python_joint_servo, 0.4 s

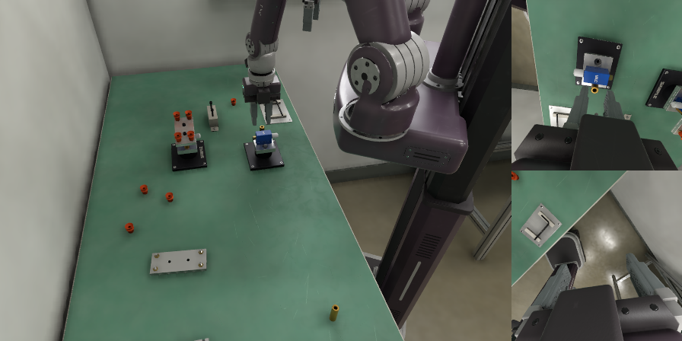R joints 43 22 16 110 0 32 -43, 322 -434 1065, 0 0 -100, 0 -100 0, 94. L joints -35 30 39 94 0 17 153, 355 -16 941, 0 0 -100, 88 48 0, 28. Torso joints 827. Base. Camera 74 808 1554, 25 -69 -68, -94 -34 -1
right.servo_j([0.750, 0.384, 0.278, 1.922, 0.000, 0.559, -0.750])
right.gripper.move(0.094)
left.servo_j([-0.604, 0.524, 0.677, 1.633, 0.007, 0.299, 2.669])
left.gripper.move(0.028)
torso.move(0.827)
base.move(0.000, 0.000, 0.000)

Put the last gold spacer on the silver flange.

right.servo_j([0.750, 0.384, 0.278, 1.921, 0.000, 0.559, -0.750])
left.servo_j([-0.401, 0.385, 0.729, 1.795, -0.012, 0.231, 2.263])
